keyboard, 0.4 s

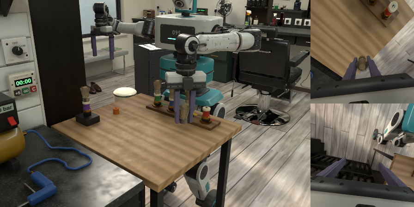R -295 362 1635, 0 100 0, 80 0 -61, 128. L 100 425 920, 0 100 -1, 99 0 14, 37. Base. Camera 542, 0 37 93, 100 0 0

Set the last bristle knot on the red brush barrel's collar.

L> d28 r3 w47 q16 x7
